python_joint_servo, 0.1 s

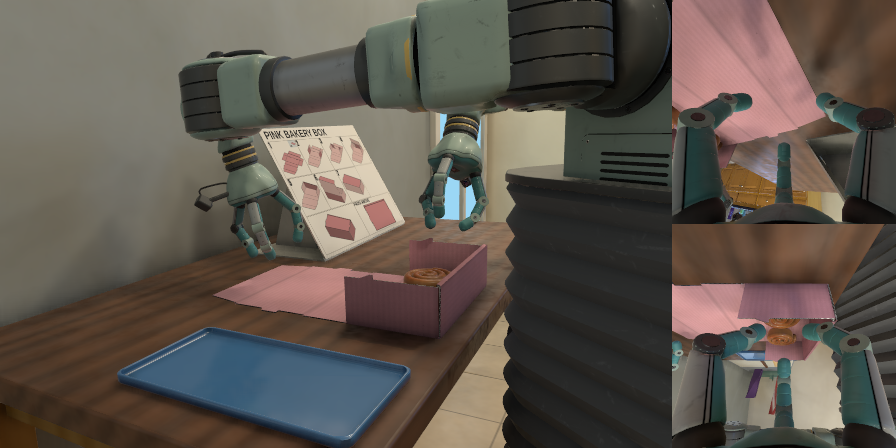R joints 88 16 -91 92 -88 82 37, 418 76 909, -35 42 -84, -93 -23 27, 49, tips 0 -32 147, 28 16 147, -28 16 147. L joints 85 43 -87 59 -111 108 20, 581 332 859, -11 -27 -96, 77 59 -25, 81, tips 0 49 146, 42 -24 146, -42 -24 146. Torso joints 305. Base. Camera -323 556 1067, 92 -35 -18, -36 -93 -4
right.servo_j([1.542, 0.276, -1.591, 1.606, -1.531, 1.436, 0.652])
right.gripper.move(0.049)
right.move_thumb(0.000, -0.032, 0.147)
right.move_index(0.028, 0.016, 0.147)
right.move_middle(-0.028, 0.016, 0.147)
left.servo_j([1.479, 0.747, -1.526, 1.033, -1.932, 1.883, 0.346])
left.gripper.move(0.081)
left.move_thumb(0.000, 0.049, 0.146)
left.move_index(0.042, -0.024, 0.146)
left.move_middle(-0.042, -0.024, 0.146)
torso.move(0.305)
base.move(0.000, 0.000, 0.000)

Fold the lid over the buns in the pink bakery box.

right.servo_j([1.541, 0.280, -1.591, 1.612, -1.531, 1.434, 0.654])
right.move_thumb(0.000, -0.033, 0.147)
left.servo_j([1.479, 0.747, -1.525, 1.041, -1.933, 1.882, 0.354])
left.gripper.move(0.082)
left.move_index(0.042, -0.025, 0.146)
